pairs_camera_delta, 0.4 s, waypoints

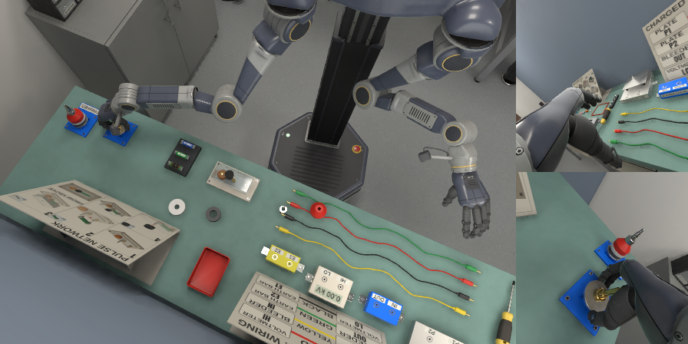R -501 -162 1289, 1 33 94, -98 -16 7, 49, tips 16 13 124, 24 78 126, 6 76 125, -10 43 56, -22 42 51. L 549 128 997, 9 76 64, -12 -63 76, 96, tips 15 12 123, 21 -106 124, 4 -106 125, -13 -107 122, -28 -104 102. Base. Camera 1181, -2 -34 -94

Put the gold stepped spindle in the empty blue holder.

R: position x=+0 y=+0 z=+2 rotation rx=+0.0 ry=-0.5 rz=-1.7 grip=-15 thumb thumb_x=+0 thumb_y=+16 thumb_z=-2 index index_x=-1 index_y=-9 index_z=-1 middle middle_x=+0 middle_y=-6 middle_z=-1 ring ring_x=+0 ring_y=+0 ring_z=+0 little little_x=+1 little_y=-1 little_z=+0 | L: position x=+0 y=+0 z=+0 middle middle_x=+0 middle_y=+0 middle_z=+0 | base forward=+0 left=+0 turn_left=+0.0
